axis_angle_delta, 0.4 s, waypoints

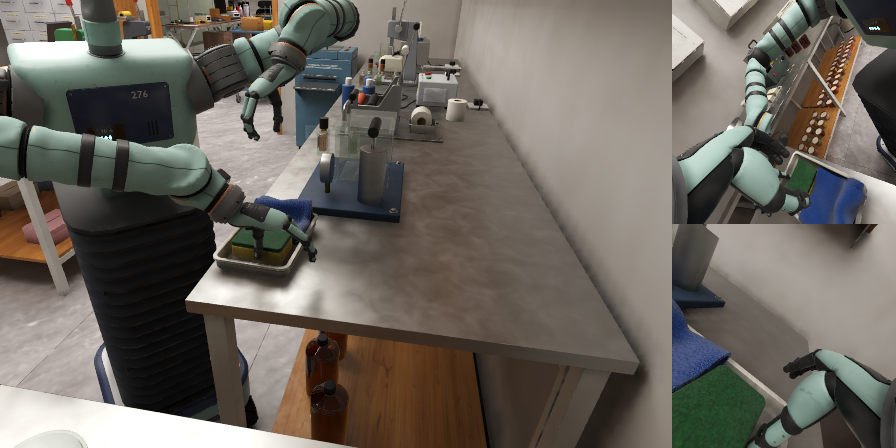R 551 132 37, 5 29 -95, 74 63 23, 81, tips 13 -11 103, 18 88 105, 3 90 106. L 390 187 201, 0 0 -100, -29 96 0, 46, tips 13 -10 105, 18 -68 105, 3 -69 105. Camera 1082 -151 427, -71 52 -48, 58 82 3

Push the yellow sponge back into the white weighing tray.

right position: -0.2 -1.4 2.5; thumb: 0.0 0.1 0.0; index: 0.0 0.1 -0.1; middle: 0.0 0.0 0.0
left position: 0.0 0.0 0.0; gripper: 4.6; thumb: 0.0 0.0 0.0; index: 0.0 0.0 0.0; middle: 0.0 0.0 0.0
